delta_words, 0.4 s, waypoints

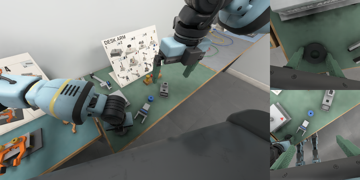R 125 215 229, 0 100 0, 97 0 24, 110. L -67 471 128, 0 100 -1, 98 0 18, 58. Base. Head -14 52. Camera 485, 0 79 62, 100 0 0

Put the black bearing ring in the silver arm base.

R right 0 L left 10 up 44 away 23 tipaway 0 close 10 B500500500
